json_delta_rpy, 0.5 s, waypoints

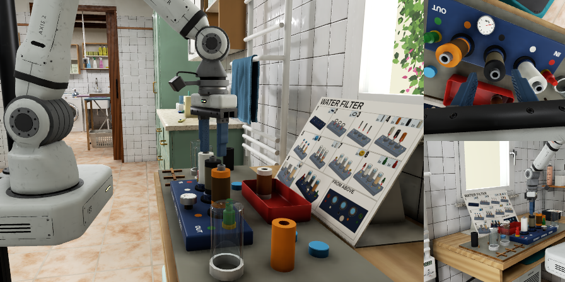R 455 -48 163, 0 0 -100, -56 83 0, 53. Base. Camera 422 -761 309, 4 98 -18, 100 -4 0

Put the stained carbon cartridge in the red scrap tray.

{"arm": {"position": {"x": -0.5, "y": 1.2, "z": -46.6}, "rotation": {"roll": 0.0, "pitch": 0.0, "yaw": -0.2}}}
